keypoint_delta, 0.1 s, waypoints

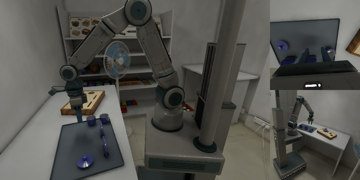R -267 357 565, 0 100 1, -37 -1 93, 42. Base. Camera 1244, 0 36 93, 100 1 0

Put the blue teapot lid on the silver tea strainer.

R539512407501499498500499498 B500500500
